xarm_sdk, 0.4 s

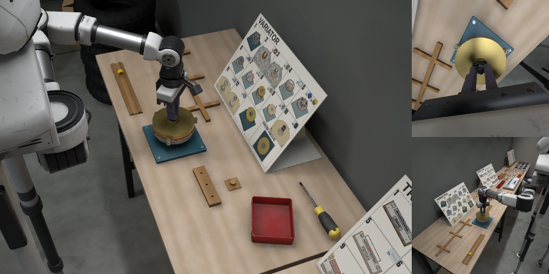R 571 213 957, 1 0 -100, -68 -73 -1, 18. Base. Camera 248 -831 1982, 26 64 -72, 93 -36 3
arm.set_servo_cartesian([570.6, 212.9, 956.5, -179.5, -0.2, -43.0])
arm.set_gripper_position(139)
base.move(0.0, 0.0, 0.0)

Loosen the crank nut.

arm.set_servo_cartesian([570.0, 213.6, 955.5, -179.5, -0.2, -43.2])
arm.set_gripper_position(248)
